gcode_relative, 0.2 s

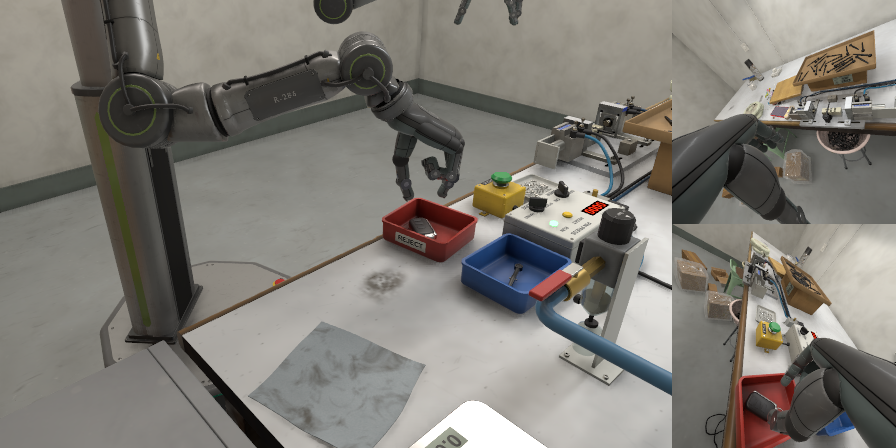R 551 -355 90, 0 0 -100, 97 25 0, 24, tips 18 27 148, 18 85 150, 8 51 88, -12 48 78, -26 47 71. L 729 265 265, 0 0 -100, -100 0 0, 114, tips 18 13 147, 25 -124 148, 5 -124 149, -15 -125 145, -33 -123 122. Camera 469 -1178 487, -7 87 -49, 100 8 -1

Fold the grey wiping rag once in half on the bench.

T1 G91 G1 X0.0 Y0.2 Z17.8 A0.0 B0.0 C0.0 S23.6
T2 G91 G1 X0.1 Y0.0 Z17.8
